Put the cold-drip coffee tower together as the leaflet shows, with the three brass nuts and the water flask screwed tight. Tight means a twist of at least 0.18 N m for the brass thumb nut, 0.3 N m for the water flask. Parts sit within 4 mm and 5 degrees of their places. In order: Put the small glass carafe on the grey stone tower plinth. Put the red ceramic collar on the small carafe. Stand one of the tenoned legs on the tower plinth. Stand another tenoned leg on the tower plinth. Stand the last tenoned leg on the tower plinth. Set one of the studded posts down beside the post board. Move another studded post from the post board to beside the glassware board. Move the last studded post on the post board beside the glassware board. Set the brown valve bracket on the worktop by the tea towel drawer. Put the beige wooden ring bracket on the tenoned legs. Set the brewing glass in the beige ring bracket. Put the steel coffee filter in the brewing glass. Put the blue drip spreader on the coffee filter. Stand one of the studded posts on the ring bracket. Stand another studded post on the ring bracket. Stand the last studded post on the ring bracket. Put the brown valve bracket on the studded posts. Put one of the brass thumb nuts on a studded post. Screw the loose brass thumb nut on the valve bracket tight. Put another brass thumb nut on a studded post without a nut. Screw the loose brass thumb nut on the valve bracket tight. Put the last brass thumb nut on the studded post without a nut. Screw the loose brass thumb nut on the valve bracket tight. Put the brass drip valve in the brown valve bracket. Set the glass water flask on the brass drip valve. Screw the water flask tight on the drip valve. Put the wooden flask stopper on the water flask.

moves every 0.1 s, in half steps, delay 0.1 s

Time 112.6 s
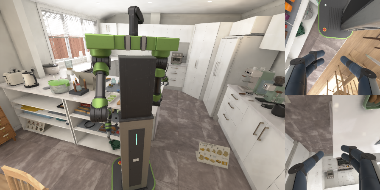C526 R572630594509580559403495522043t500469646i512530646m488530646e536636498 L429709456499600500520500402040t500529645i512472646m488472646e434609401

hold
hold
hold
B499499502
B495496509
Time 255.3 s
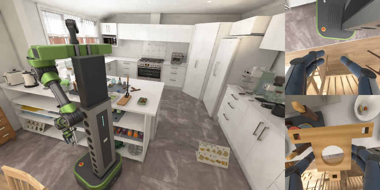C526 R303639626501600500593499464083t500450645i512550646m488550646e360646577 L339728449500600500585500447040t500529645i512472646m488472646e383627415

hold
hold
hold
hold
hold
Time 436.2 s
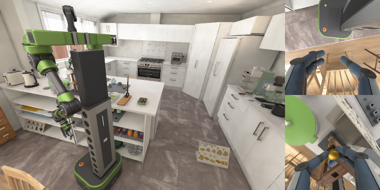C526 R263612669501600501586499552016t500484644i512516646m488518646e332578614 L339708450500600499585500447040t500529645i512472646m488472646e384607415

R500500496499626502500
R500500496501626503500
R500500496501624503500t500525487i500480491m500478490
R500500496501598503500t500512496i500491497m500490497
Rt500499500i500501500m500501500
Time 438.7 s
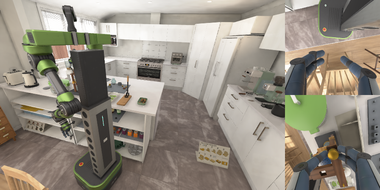C526 R263611669500600500546500589022t500481644i512520646m488520646e328558619 L339708450500600499585500447040t500529645i512472646m488472646e384607415

R503504497t500526487
R503504497500514500500m500477491
R503504497500540500500
R503502497500564500500
R503502497500588500500
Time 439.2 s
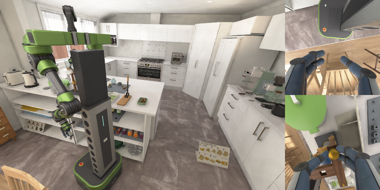C526 R263612669500600501550500587016t500484643i512517645m488518646e328561618 L339708450500600499585500447040t500529645i512472646m488472646e384607415

R503502497500604500500
R502502494499618502500
R500502494499624502500
R500502494499626502500
R500502496499626502500
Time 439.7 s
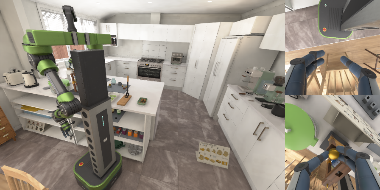C526 R264612669501600501593499537016t500484643i512517645m488518646e333582613 L339708450500600499585500447040t500529645i512472646m488472646e383607415

R501502498501626503500
R499502497501624503500t500523489i500481492m500479491
R499502497501598503500t500511496i500491497m500490497
Rt500499500i500501500m500500501
R501502498502496501500t500498500i500502500m500502500
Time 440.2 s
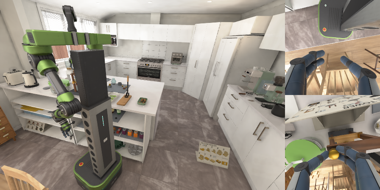C526 R263612669500600499591499458017t500484643i512517645m488518646e334592605 L339708450500600499585500447040t500529645i512472646m488472646e383607415

R503502499502434501500t500498500i500503500m500503500
R503502499500386500500t500498500i500503500m500503500
R503498499500360500500
R501496498499350502500
R501496498499346502500
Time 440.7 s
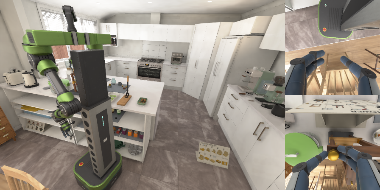C526 R264612669502600500600498494025t500480644i512521646m488521646e334589608 L339708450500600499585500447040t500529645i512472646m488472646e383607415

R499494497499358504500t500500499
R499494497499376504500
R501494498499392504500
R502494494499414502500t500496502i500497501m500496500
R502488494497444501500t500495502
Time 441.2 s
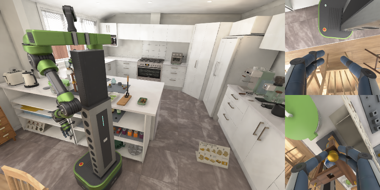C526 R263612669500600501566499576025t500479643i512522646m488522646e330570617 L339708450500600499585500447040t500529645i512472646m488472646e384607415

R503488493498470499500t500496502i500497501m500496500
R502492494500488500500i500496500m500496500
R501500496i500495500m500496500
R503506497t500507498i500495498m500496498
R503506499500510500500t500518494i500488496m500489496
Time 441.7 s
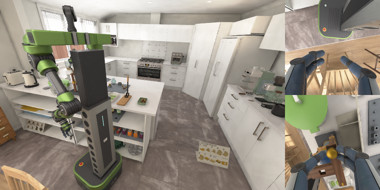C526 R263611669500600500544500590025t500474646i512517647m488516646e328557619 L339708450500600499585500447040t500529645i512472646m488472646e384607415

R503504499500534500500t500528488i500481492m500481492
R501502496500556500500t500528487i500478490m500479491
R502500494500576500500i500478490m500478490
R504500495500596500500
R504500495499610502500
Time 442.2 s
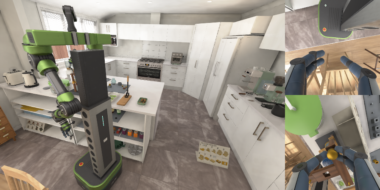C526 R263612669500600501563499577016t500480644i512514645m488514645e330568617 L339708450500600499585500447040t500529645i512472646m488472646e384607415

R502500494499620502500
R502500494499624502500
R500500496499626502500
R500500496501626503500
R499500497501626503500
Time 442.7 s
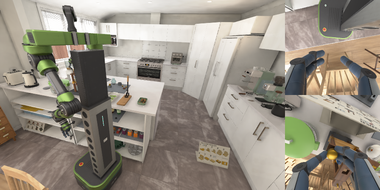C526 R264612669501600500599499511016t500480644i512514645m488514645e334587610 L339708450500600499585500447040t500529645i512472646m488472646e383607415

R501500498501612503500t500516494i500486495m500486495
R501500498502578501500t500503499i500497499m500497499
R501498498502524501500t500499500i500501500m500501500
R501500498502456501500t500498500i500502500m500502500
R503500499500402500500t500497500i500504500m500503500
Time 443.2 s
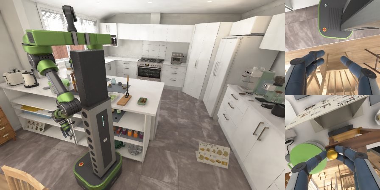C526 R263612668500600500587500450019t500478644i512515646m488515646e333593604 L339708450500600500585500447040t500529645i512472646m488472646e383607415

R503500499500366500500m500503500
R500496500500352500500
R500494500499346502500
R498494499499352504500
R499494497499370504500
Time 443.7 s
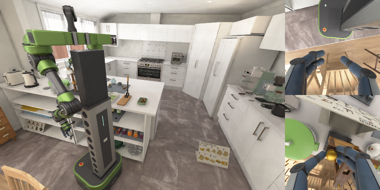C526 R264613669502600501596498527026t500475644i512518646m488518646e333584611 L339708450500600499585500447040t500529645i512472646m488472646e384607415

R499496497499388504500
R501496496499404502500t500501501i500498501m500499501
R501490496499430502500t500509501i500497501m500497501
R502486494i500496501
R504488495500482500500t500502500i500499500m500499500
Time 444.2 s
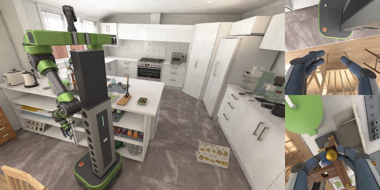C526 R263612669500600501551499586023t500477645i512517647m488518646e329562618 L339708450500600499585500447040t500529645i512472646m488472646e384607415

R503494497t500508496i500490496m500489496
R503496497500498500500t500519490i500482491m500480491
Rt500525487i500479490m500477490
Rt500525487m500478490
Rt500526487i500478491m500476489
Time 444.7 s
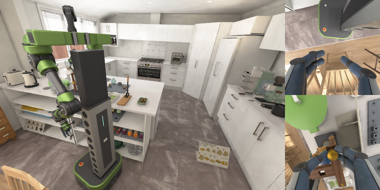C526 R263611669500600500544500590016t500481644i512514645m488516646e328558619 L339708450500600499585500447040t500529645i512472646m488472646e384607415

hold
Rm500475489
hold
hold
R502498494
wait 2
R502496494
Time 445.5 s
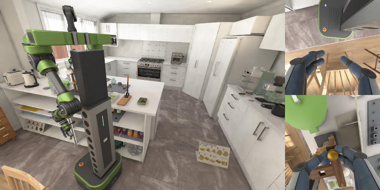C526 R263612669500600501545499590016t500482644i512513646m488516646e328558619 L339708450500600499585500447040t500529645i512472646m488472646e384607415

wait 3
R502500494
R502502494500504500500
R502502494500526500500
R502500494500552500500
R504500495499576502500
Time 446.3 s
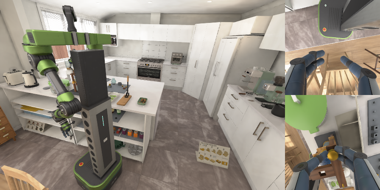C526 R263612669500600501547499588016t500482644i512513646m488516646e328560618 L339708450500600499585500447040t500529645i512472646m488472646e384607415

R504500495499596502500
R504500495499610502500
R502500494499620502500
R500500496499624502500
R500500496499626502500
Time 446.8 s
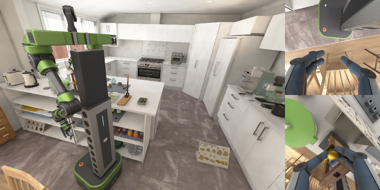C526 R264612669501600501589499545016t500482644i512513646m488516646e333581613 L339708450500600499585500447040t500529645i512472646m488472646e384607415

R500500496499626502500
R500500496501624503500
R499498497501614503500t500517493i500486494m500483493
R499498497501580503500t500504499i500496499m500496499
R499498497502530501500t500499500i500501500m500501500
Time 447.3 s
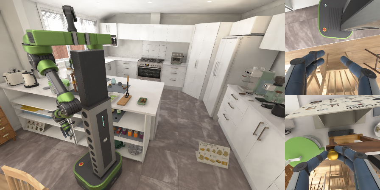C526 R264612668500600499593499464016t500482644i512513646m488516646e334592606 L339708450500600499585500447040t500529645i512472646m488472646e383607415

R501500498502462501500t500498500i500503500m500503500
R503500499503406499500t500498500i500504500m500503500
R504500501500368500500t500496500i500506500m500506500
R502498501500352500500t500495500i500508500m500506500
R500496500499348502500
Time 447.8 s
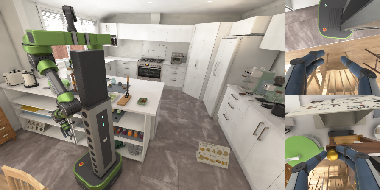C526 R264613668501600500599499484025t500477644i512518646m488520646e334591607 L339708450500600500585500447040t500529645i512472646m488472646e383607415

R498494499499352504500t500498501
R499494497499368504500t500501501
R499494497499384504500t500501501
R501494496499400502500t500502500i500498500m500497500
R502490494497428501500t500510500i500490500m500490500
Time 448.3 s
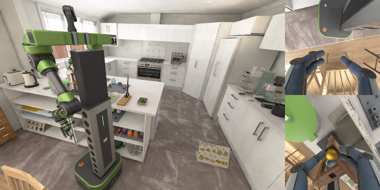C526 R263613669500600501571499571033t500474645i512524646m488524646e331573616 L339708450500600499585500447040t500529645i512472646m488472646e384607415

R502486494498458499500t500506498i500496499m500496499
R502490494500480500500t500517494i500488496m500488496
R501496496t500526487i500480492m500480492
R503502497t500528486i500477491m500477491
R503504497500502500500t500526487
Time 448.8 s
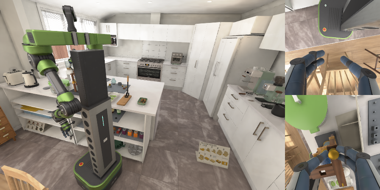C526 R263611669500600500544500590017t500483643i512517645m488518645e328558619 L339708450500600499585500447040t500529645i512472646m488472646e384607415

R503502497500524500500m500477490
R503502497500548500500i500479491
R504502495500570500500
R504502495500590500500
R504502495499606502500
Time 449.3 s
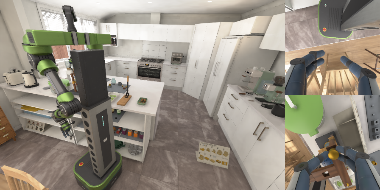C526 R263612669500600501560499580016t500484643i512517645m488517645e329567617 L339708450500600499585500447040t500529645i512472646m488472646e384607415

R502502494499616502500
R502502494499622502500
R500500494499624502500
R501500496499626502500
R500500496501626503500
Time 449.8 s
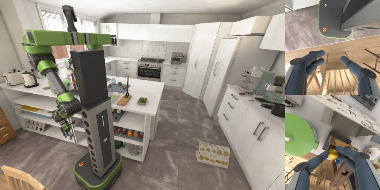C526 R264612668501600500598499518016t500484643i512517645m488517645e334586611 L339708450500600499585500447040t500529645i512472646m488472646e383607415

R499500497501622503500t500521491i500483494m500482493
R501500498501592503500t500508497i500493498m500493498
R501500498502550501500t500499500i500501500m500501500
R503502499502484501500t500498500i500502500m500502500
R503502499502422501500t500498500i500503500m500503500
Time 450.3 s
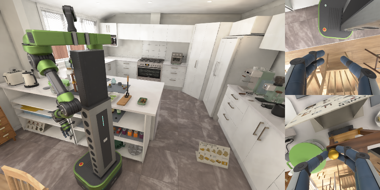C526 R263612668500600500587500451019t500482644i512517645m488518646e333593604 L339708450500600500585500447040t500529645i512472646m488472646e383607415

R503500499500378500500t500498500i500503500m500503500
R503498499500356500500
R500494500499348502500
R501494498499348502500t500500499
R499494497499362504500
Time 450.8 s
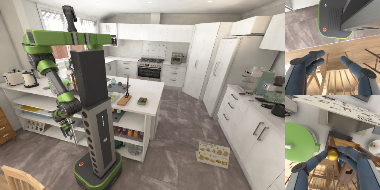C526 R264613669502600501598498518026t500478644i512521646m488521646e334586611 L339708450500600499585500447040t500529645i512472646m488472646e384607415

R499494497499378504500
R499494497499394502500t500496502i500501501m500500501
R501490496499420502500i500497501m500497501
R503486493497450501500
Ri500496500m500495500
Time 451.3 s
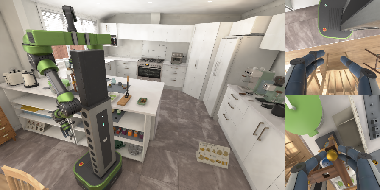C526 R263612669500600501554499584029t500475645i512521646m488521647e329564618 L339708450500600499585500447040t500529645i512472646m488472646e384607415

R502494494500490500500t500499500i500495500m500495500
R502502494t500502500i500499500m500498500
R501506496t500512497i500493498m500493498
R501506496500520500500t500523492i500485494m500485494
R501502496500548500500t500530485i500477489m500478489
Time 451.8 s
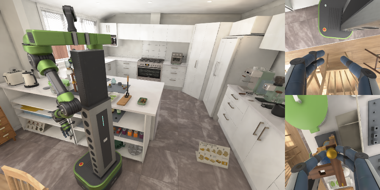C526 R263612668500600500544500590021t500478645i512516646m488515646e328559619 L339708450500600499585500447040t500529645i512472646m488472646e384607415

R503502497500576500500t500527486i500477489m500478489
R503500497500598500500i500476489m500477489
R504500495499612502500
R502500494499622502500
R501500496499616502500
